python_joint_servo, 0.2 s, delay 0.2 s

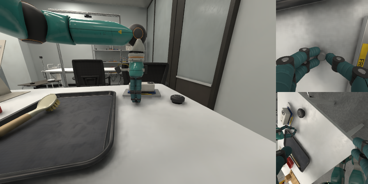R joints 135 115 -99 124 -50 57 -42, 437 -258 963, 23 60 -77, -27 -72 -64, 109, tips 0 -64 145, 12 63 146, -12 62 147. L joints 96 62 -64 96 -96 89 75, 546 193 773, 0 0 -100, 94 33 0, 9, tips 0 15 146, 12 -11 147, -12 -11 147. Torso joints 357. Base. Head 22 17. Camera 178 35 923, 88 36 -30, 38 -93 0
right.servo_j([2.349, 2.014, -1.719, 2.164, -0.869, 1.002, -0.730])
right.gripper.move(0.109)
right.move_thumb(0.000, -0.064, 0.145)
right.move_index(0.012, 0.063, 0.146)
right.move_middle(-0.012, 0.062, 0.147)
left.servo_j([1.670, 1.074, -1.113, 1.680, -1.679, 1.556, 1.315])
left.gripper.move(0.009)
left.move_thumb(0.000, 0.015, 0.146)
left.move_index(0.012, -0.011, 0.147)
left.move_middle(-0.012, -0.011, 0.147)
torso.move(0.357)
base.move(0.000, 0.000, 0.000)
head.move(0.389, 0.301)

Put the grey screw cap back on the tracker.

right.move_index(0.012, 0.063, 0.147)
left.servo_j([1.693, 1.083, -1.098, 1.686, -1.657, 1.586, 1.318])
left.gripper.move(0.000)
left.move_thumb(0.000, 0.009, 0.144)
left.move_index(0.012, -0.007, 0.145)
left.move_middle(-0.012, -0.009, 0.146)
head.move(0.392, 0.299)
